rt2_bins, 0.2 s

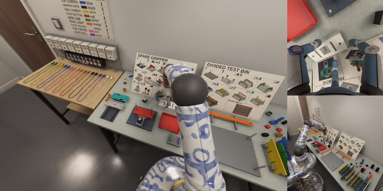R 542 211 855, 1 0 -100, 85 52 0, 79, tips 0 -48 146, 42 24 146, -41 24 146. Base. Camera 14 177 1478, 63 22 -75, 33 -94 0

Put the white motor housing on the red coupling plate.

0 125 127 115 128 128 124 112 128 128 128 128 128 128 128 128 128 128 128 128
